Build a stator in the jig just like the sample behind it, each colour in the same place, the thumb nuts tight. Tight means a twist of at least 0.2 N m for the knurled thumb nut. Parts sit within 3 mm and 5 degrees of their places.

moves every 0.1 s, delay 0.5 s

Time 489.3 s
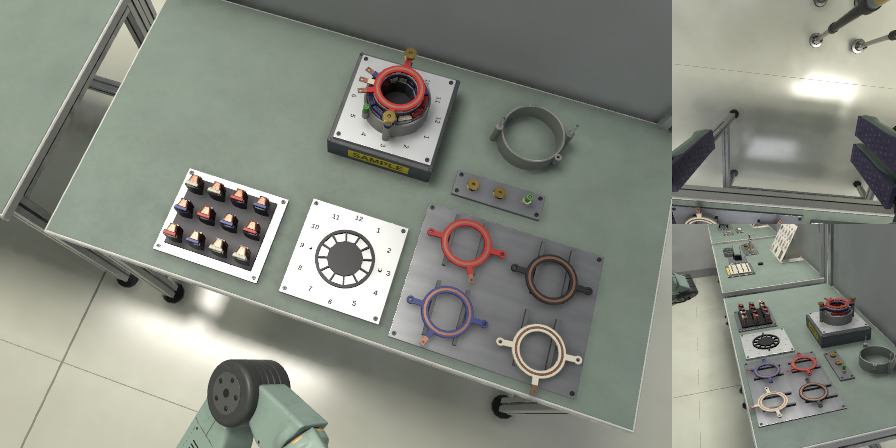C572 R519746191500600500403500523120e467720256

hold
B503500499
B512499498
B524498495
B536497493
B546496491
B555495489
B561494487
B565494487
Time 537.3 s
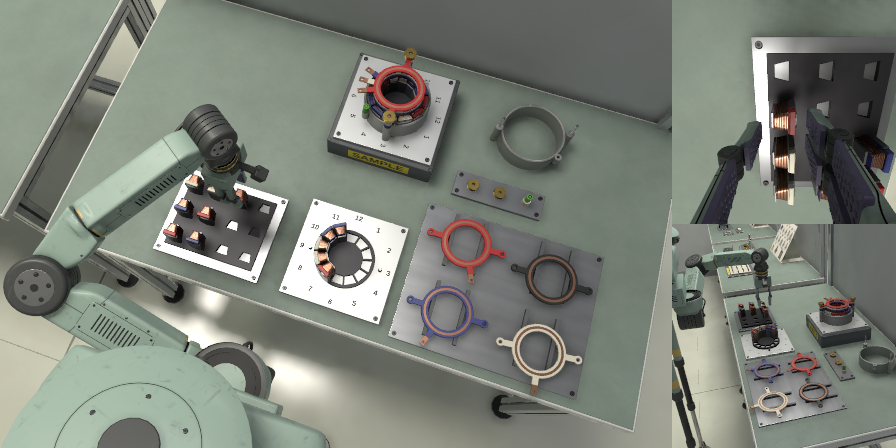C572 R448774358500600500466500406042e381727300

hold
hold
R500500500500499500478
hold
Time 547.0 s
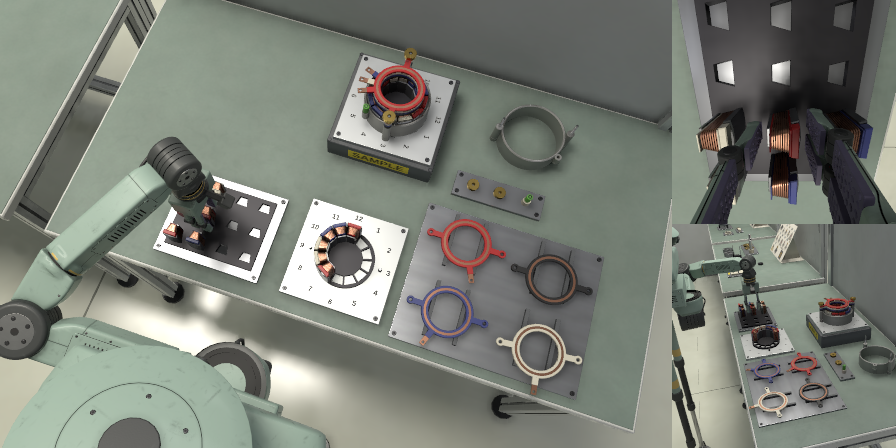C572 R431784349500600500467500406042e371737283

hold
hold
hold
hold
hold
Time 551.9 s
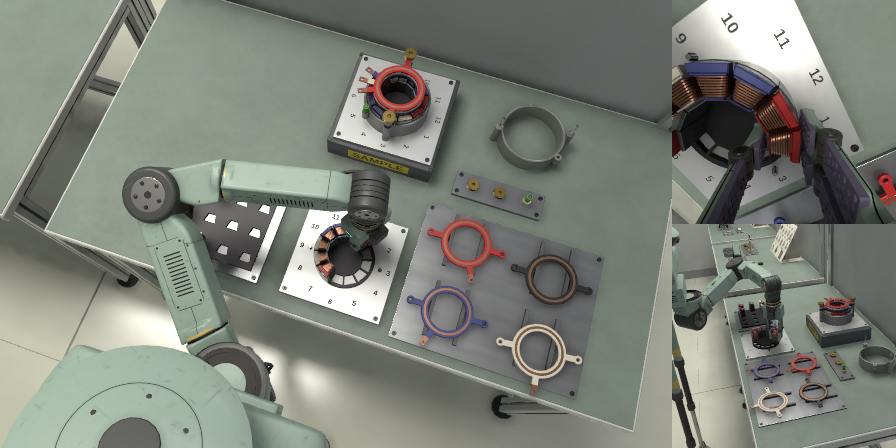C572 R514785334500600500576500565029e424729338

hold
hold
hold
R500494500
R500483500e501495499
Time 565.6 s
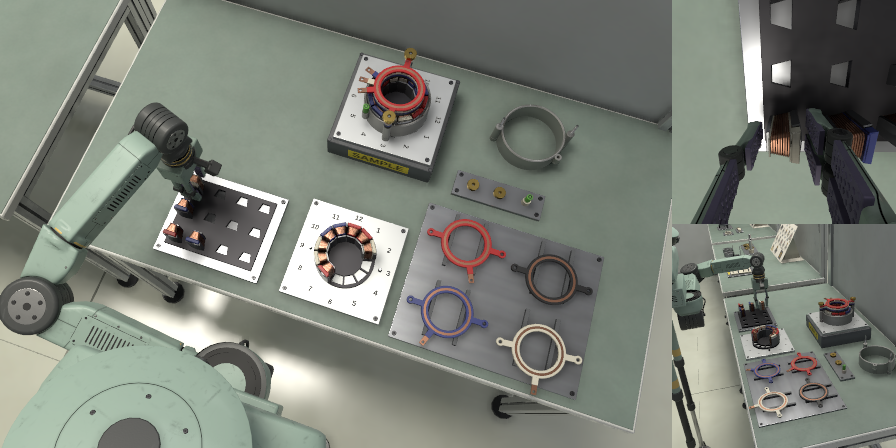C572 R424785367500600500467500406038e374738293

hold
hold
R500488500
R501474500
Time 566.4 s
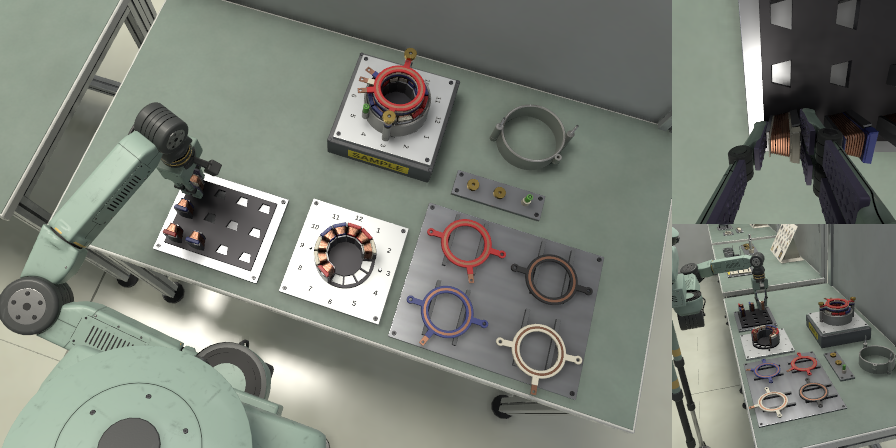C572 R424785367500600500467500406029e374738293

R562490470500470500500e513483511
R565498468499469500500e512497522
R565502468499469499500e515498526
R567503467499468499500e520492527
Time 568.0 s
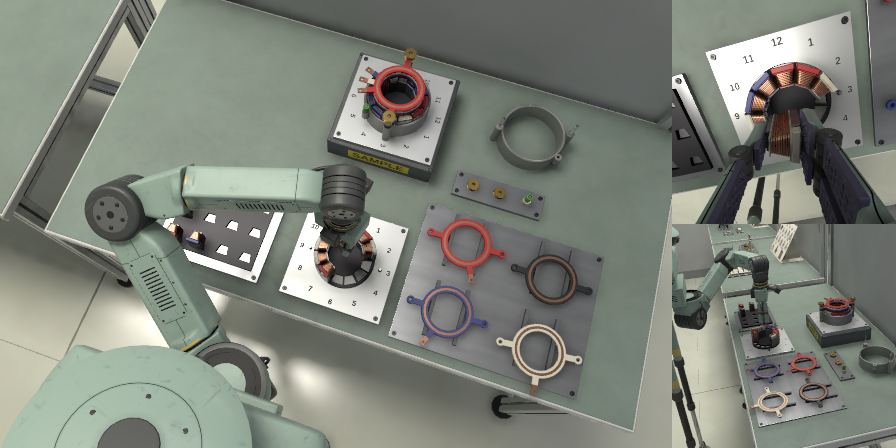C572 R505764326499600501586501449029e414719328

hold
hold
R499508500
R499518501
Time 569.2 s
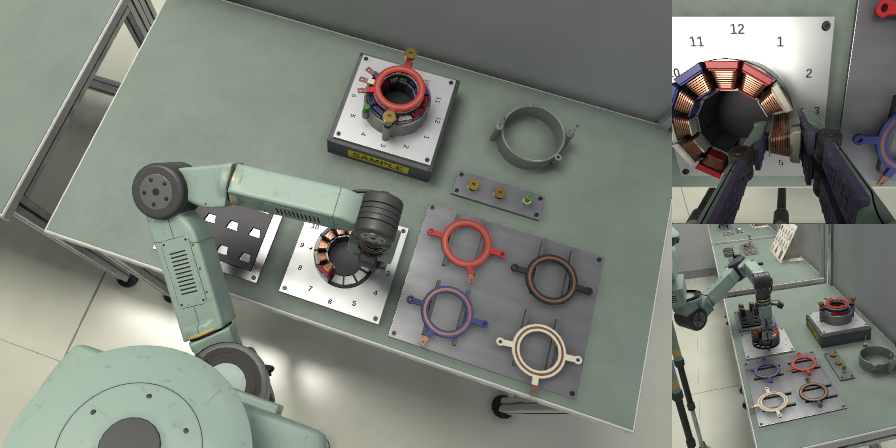C572 R517778321500600500594500467029e429727339

R500505500
hold
hold
R500499500
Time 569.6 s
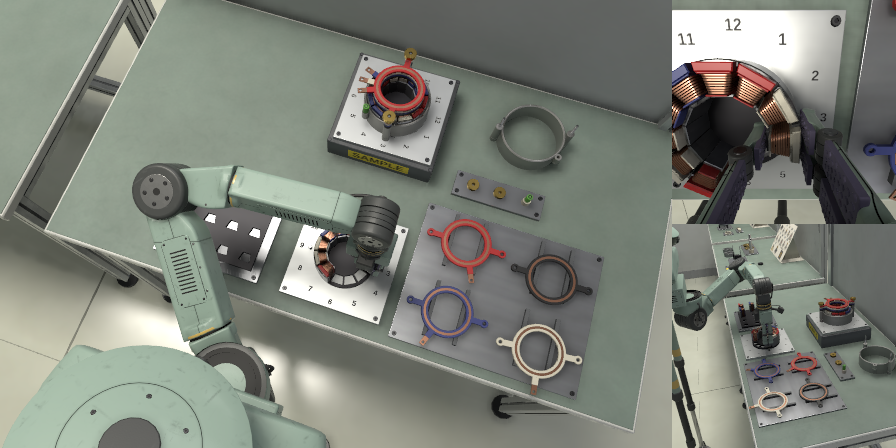C572 R516783322500600500594500467029e428729340

hold
hold
hold
R500500500500500500513
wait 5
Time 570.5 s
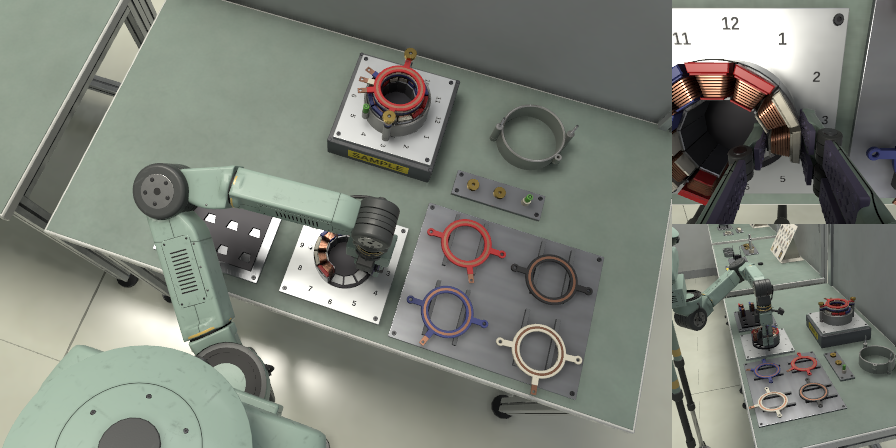C572 R516785322500600500594500467029e428730340

R500496500
R500486500
R497472501501501500500
R489455502501506500500
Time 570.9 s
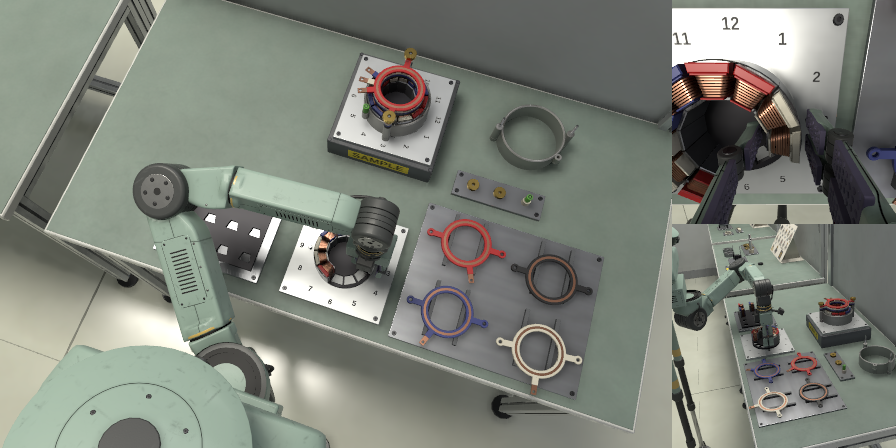C572 R516785322500600500594500467042e428730340

R474454504500513500500
R452471507499524500500
R434490510499533501500e438516474
R427500511500536501500e428506456
R425500511500537501500e428500442
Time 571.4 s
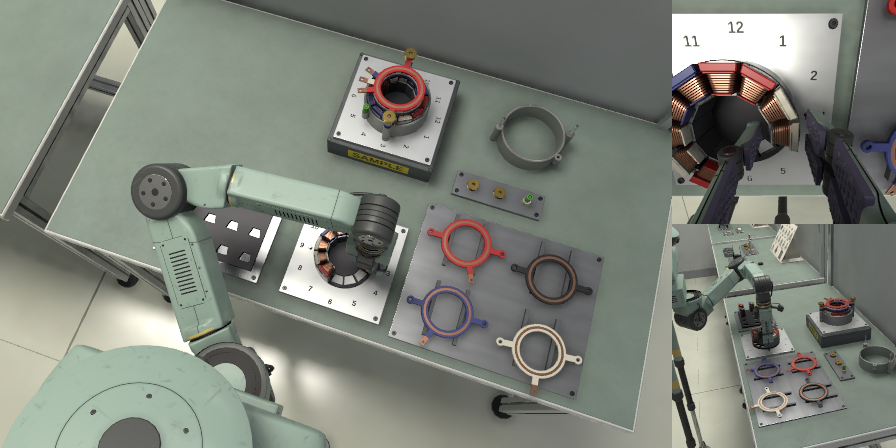C572 R516779322500600500594500466042e427727339

R427500510500536501500e437502437
R428501511500536501500e446503433
R428500511500537501500e454503431
R427500510500537501500e463503430
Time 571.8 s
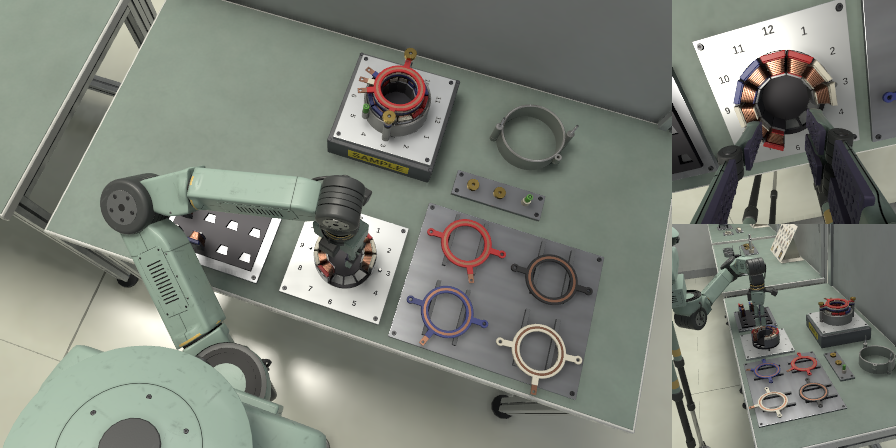C572 R499766325501600500579499439042e412730332

R428501510500536501500e473501432
R432503510500534501500e482498438
R440508509500530501500e489494445
R456514506500522501500e495494460
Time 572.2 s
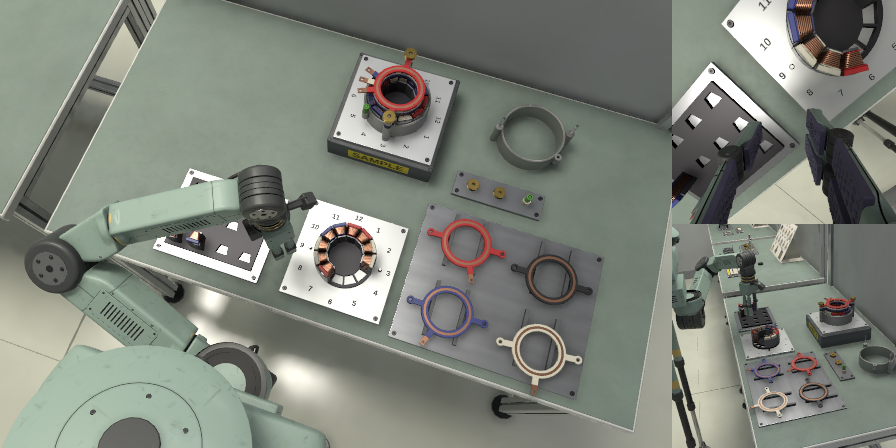C572 R468766329501600500538500408042e384731307

R475518503500513501500e497500478
R490516502
R497510501501501501500
hold
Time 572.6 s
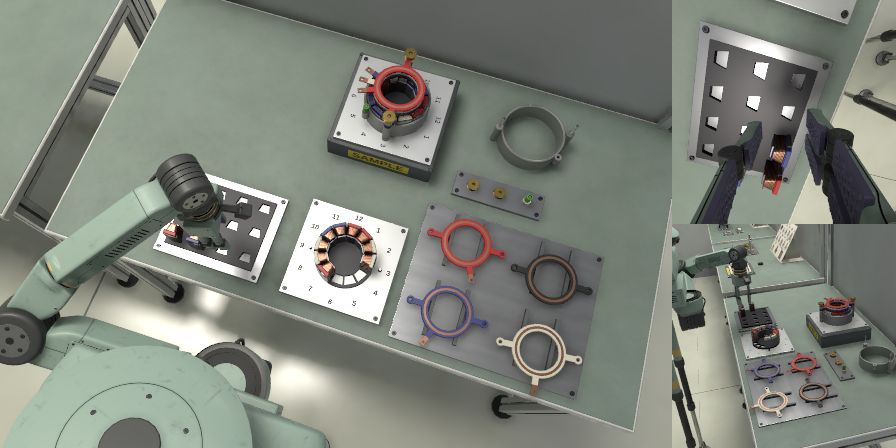C572 R439766333501600500488500401042e372732279

hold
hold
R500507500
R500515500
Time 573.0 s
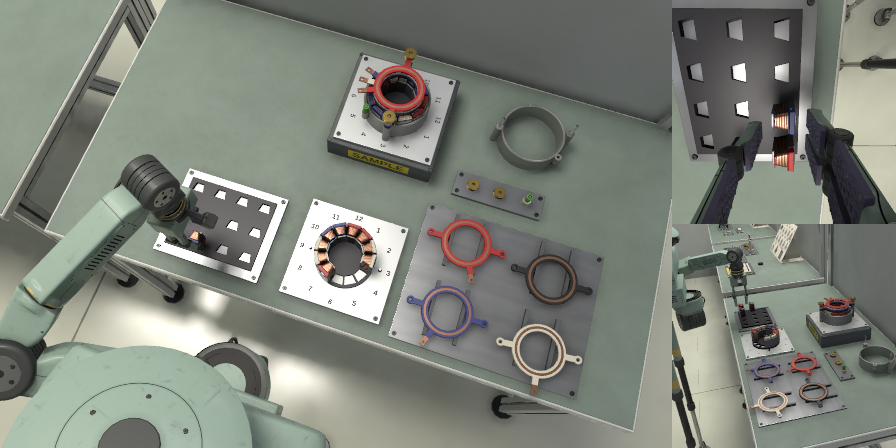C572 R427772335501600499467500406042e370732268

R500522500
R500525500
R500522500
R500515500
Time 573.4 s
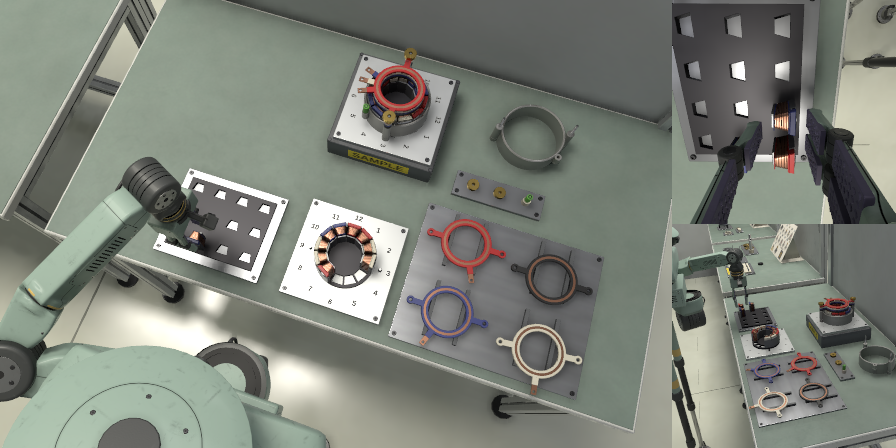C572 R427773335500600500467500406042e370733268

R500507500
R500502500
hold
R500500500500500500478
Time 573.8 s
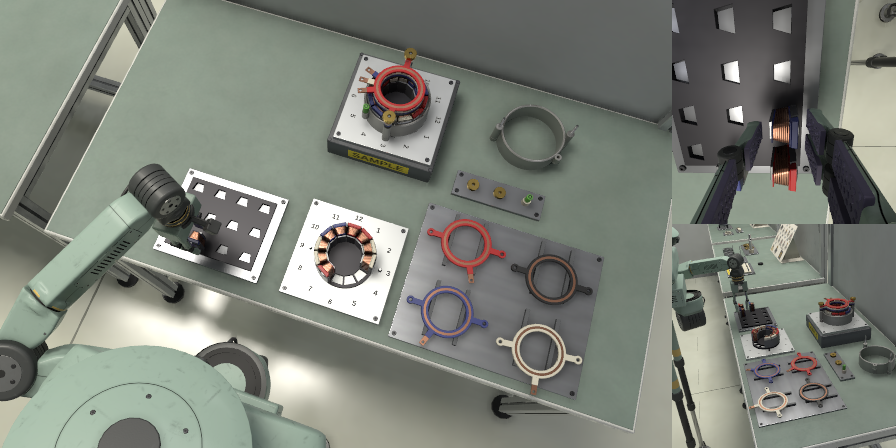C572 R427781335500600500467500406042e368737268

hold
hold
hold
hold
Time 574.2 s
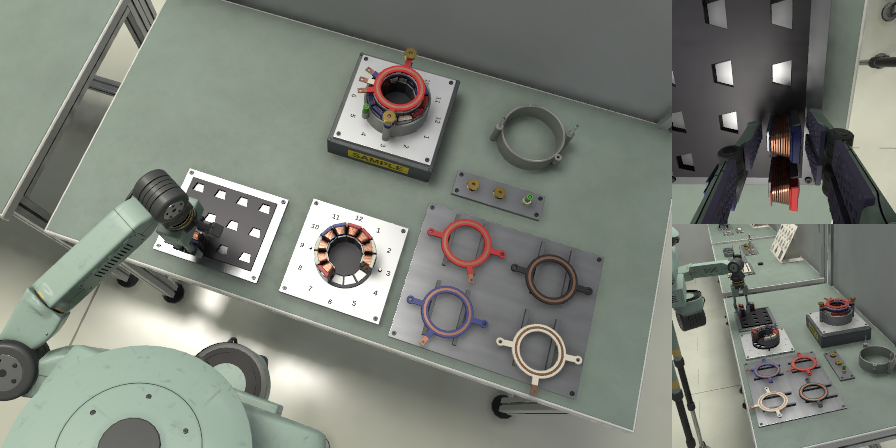C572 R427785335500600500467500406042e368739268

hold
hold
hold
hold
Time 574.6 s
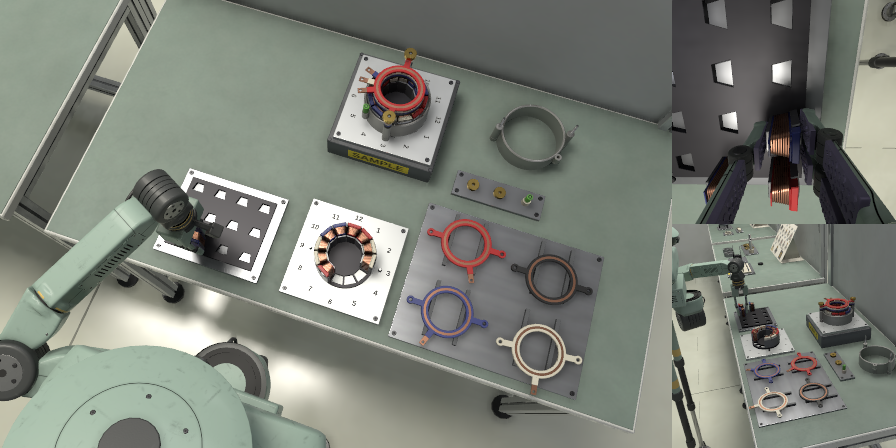C572 R427785335500600500467500406030e368739268

hold
R500488500
R501474500
R503454500500499500500
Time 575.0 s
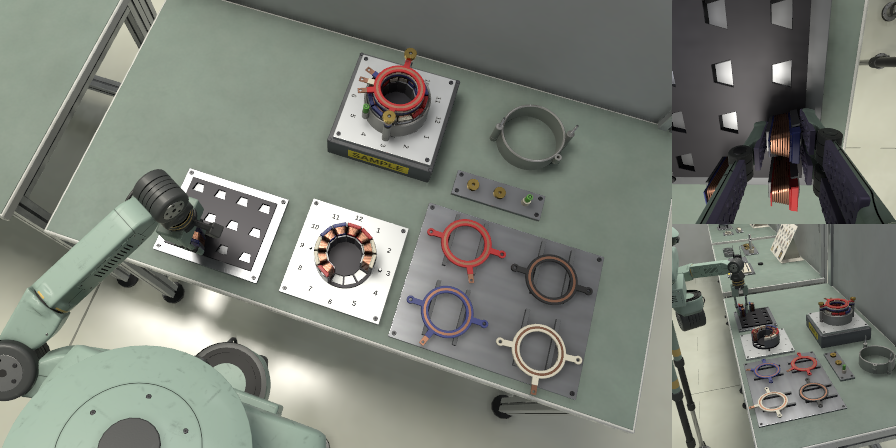C572 R427785335500600500467500406029e368739268

R509443498500497500500e511467504
R530451493500490500500
R552472488499482500500e515472527
R567491485499477500500e515485544
R570500484500476500500e517494555
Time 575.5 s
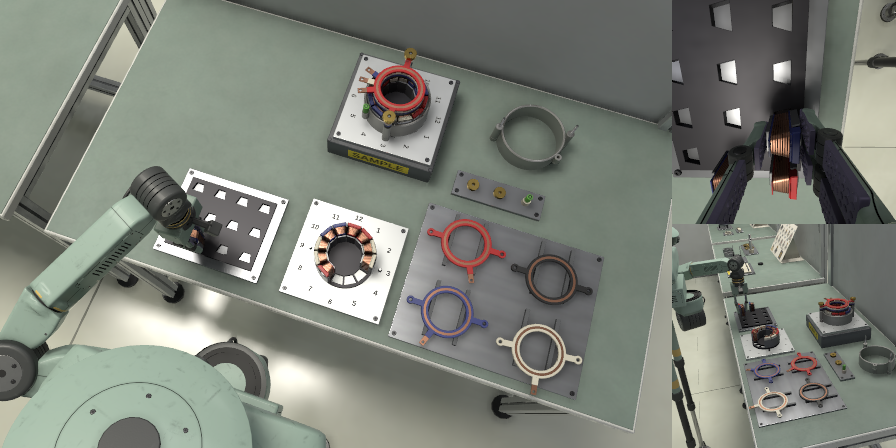C572 R427780335500600500467501406029e368737268

R570503483500476499500e523497561
R571503483500475499500e531499568
R572503484500475499500e541493566
R572503484500475499500e551491563
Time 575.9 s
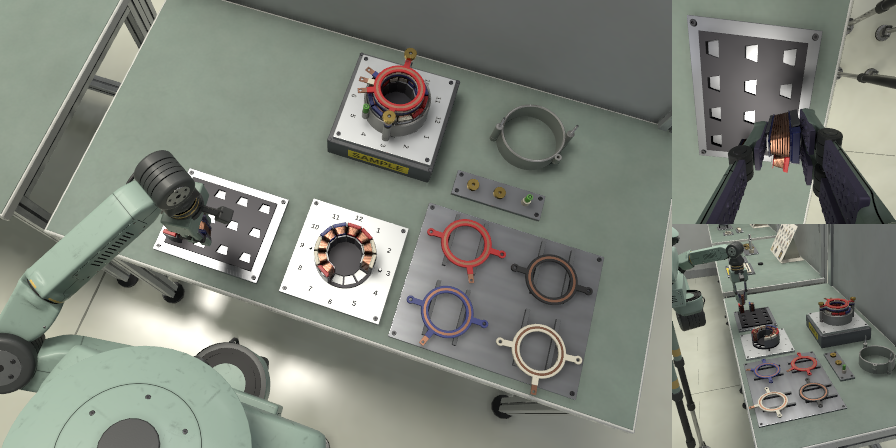C572 R438762332500600500481500402029e374723273

R572503483500475499500e559496563
R570503483500475499500e566502561
R562504485500478499500e564508551
R554505487500481499500e559511541
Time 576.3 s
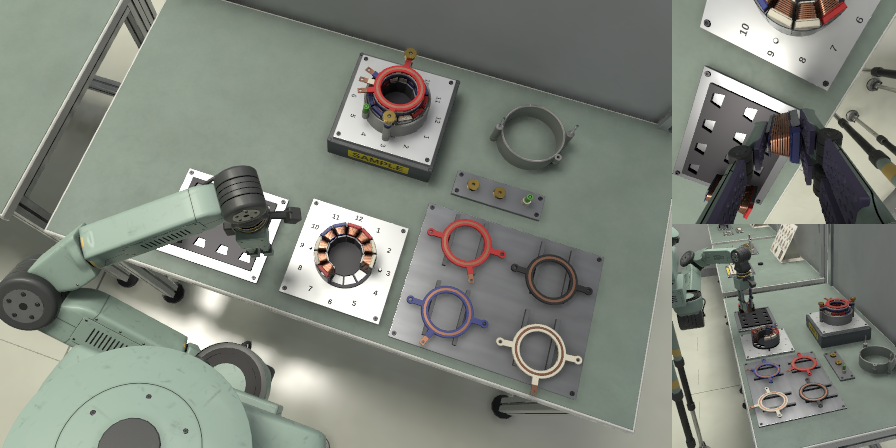C572 R467762326499600500516500401029e384721298

R536509492500488499500e539510525
R520511496500493499500
R507509498
R502503499500499499500
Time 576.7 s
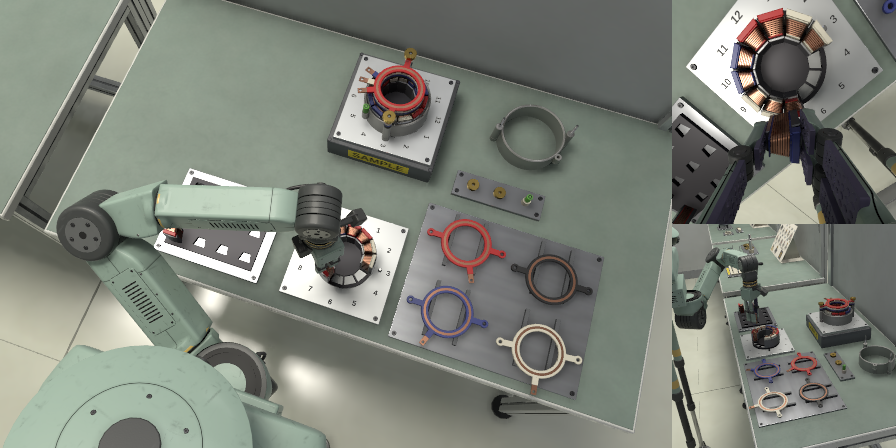C572 R496764319499600500549501413029e408718323

R500500500
hold
R500501500
R500508500
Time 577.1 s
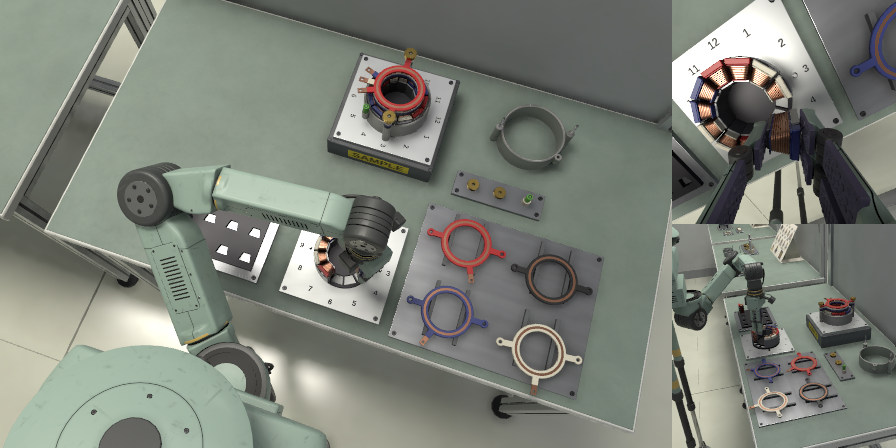C572 R512767315499600500564501423029e426721335

R500516501
R499521502
R499522502
R499519503
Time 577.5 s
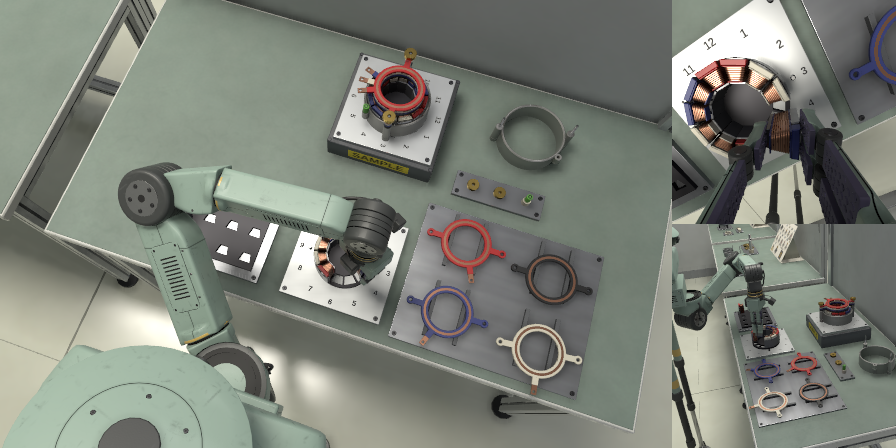C572 R513768315500600500565500424029e426721335

R499515502
R499511501
R500509500
R500509500
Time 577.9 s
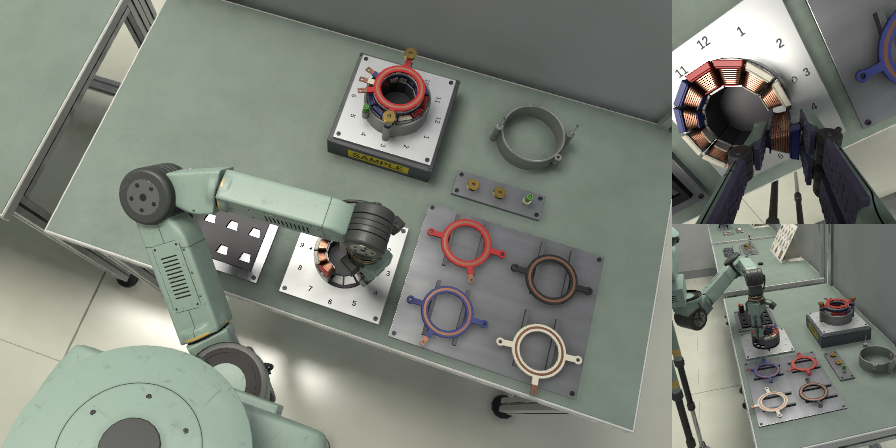C572 R513774315500600500565500424029e425723336

R500508500
R500505500
hold
hold
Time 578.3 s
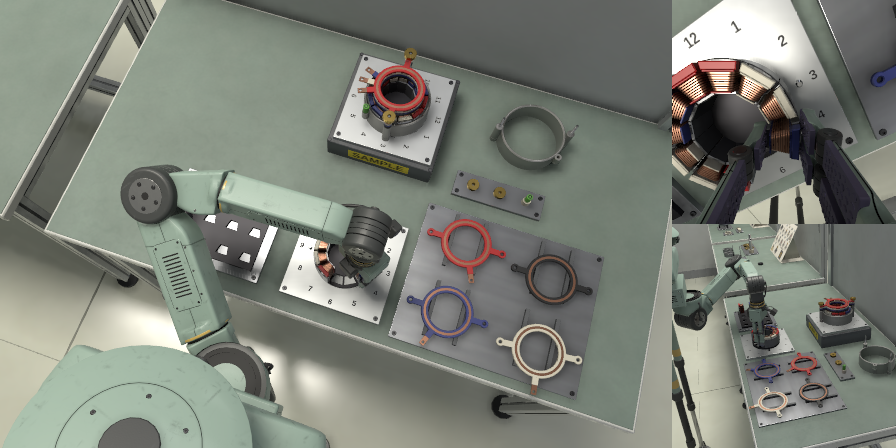C572 R512781316500600500565500424029e425726337

R500500500
hold
hold
hold
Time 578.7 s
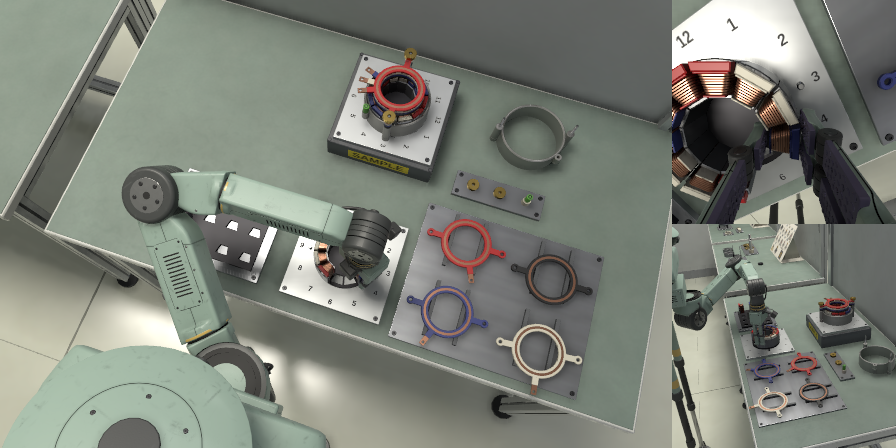C572 R512784316500600500565500424029e425727337

R500499500
hold
hold
hold
R500500500500500500513
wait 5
R500498500
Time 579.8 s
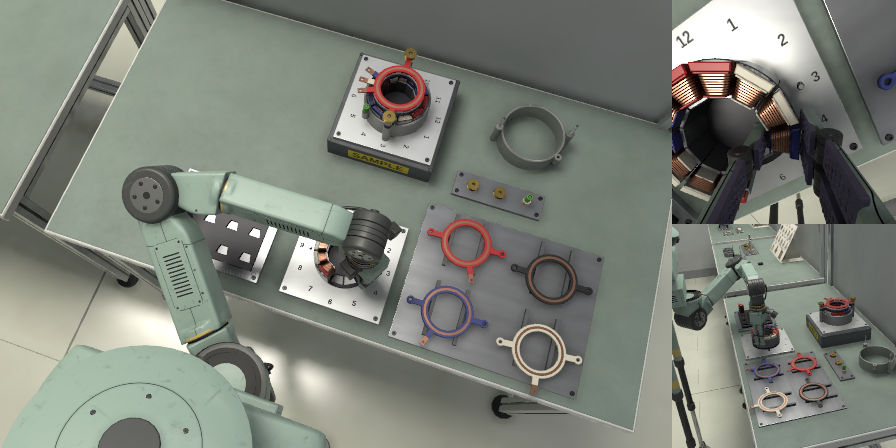C572 R513784316500600500565500424032e425727337

R500490500
R498478501
R491462503500502500500
R480454508500506500500
R461466515500513500500
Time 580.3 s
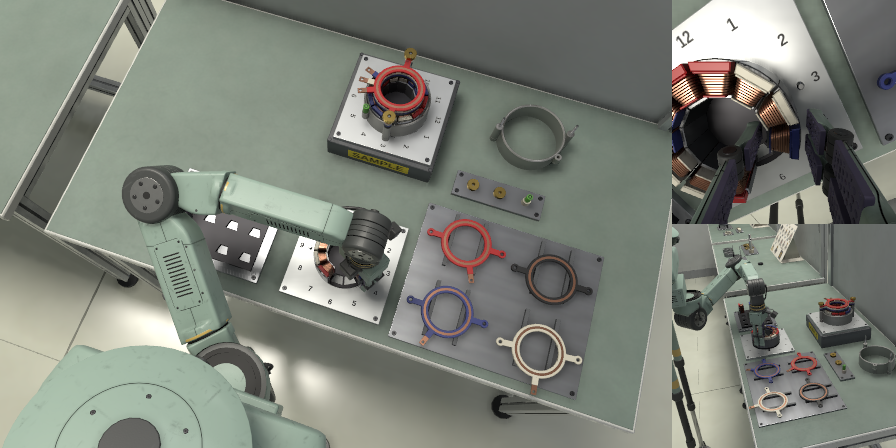C572 R512783316500600500565500424042e425727337

R444486522500518501500
R436498526500521501500e440519469
R435500526500521501500e437502451
R435500524500521501500e443498445
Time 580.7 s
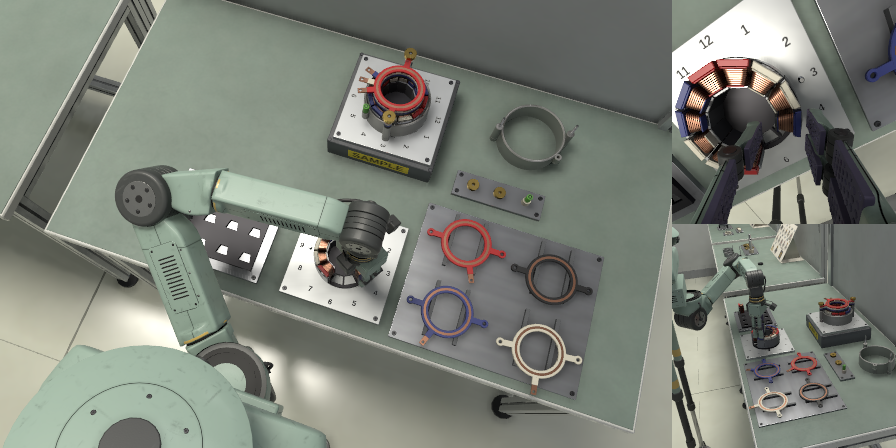C572 R510772317500600500564500423042e423724336

R435501525500521501500e452498443
R434501526500521501500e459499443
R434500526500521501500e468499447
R433500526500522501500e475501452
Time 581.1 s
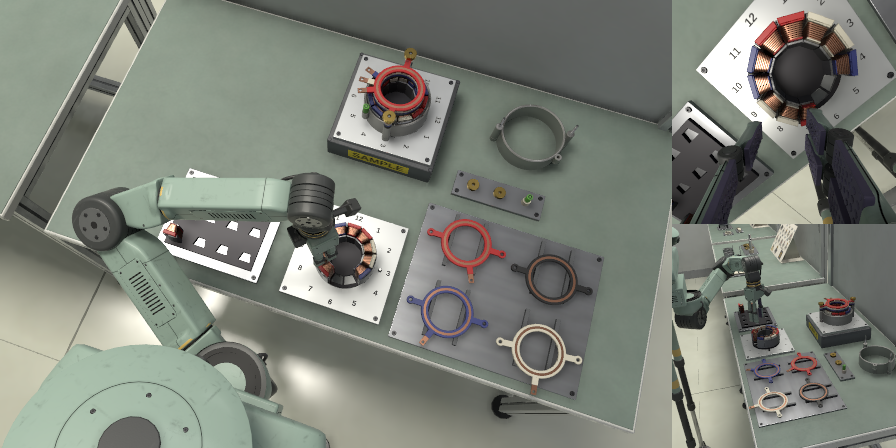C572 R488766326501600500542500409042e404730327

R434501526500522501500e481499456
R435501525501521501500e488494461
R436502525501520501500e490497468
R446508521501517501500e494497476
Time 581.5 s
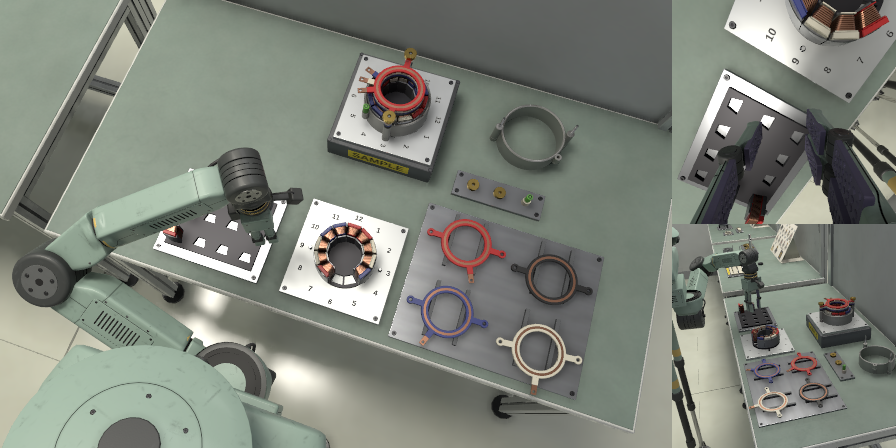C572 R461766337501600500514500401042e383730304

R458514517501514501500e495503485
R475517510501508501500
R490516504500503501500
R497510502
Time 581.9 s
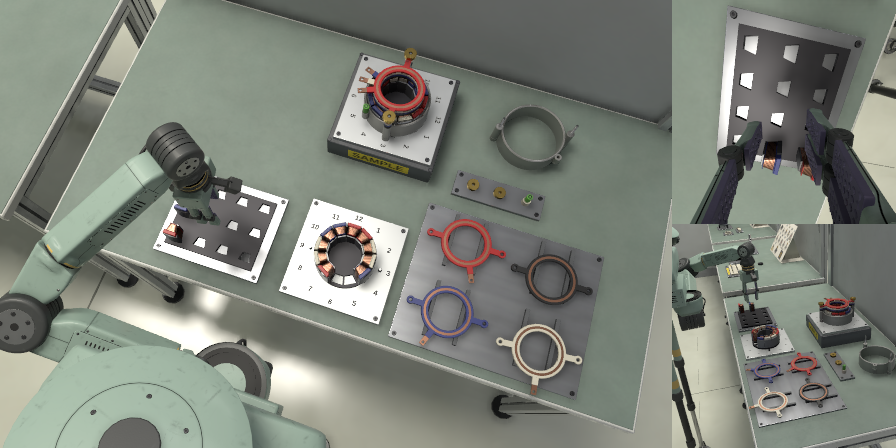C572 R434766347501600500483500401042e374730286

hold
R500500500
hold
R500502500
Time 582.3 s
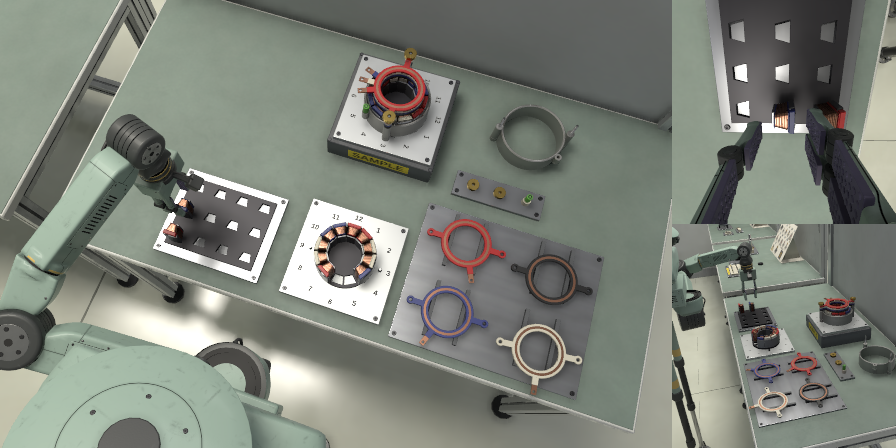C572 R419771353501600500467500405042e372732279

R500508500
R500516500
R500523500
R500526500
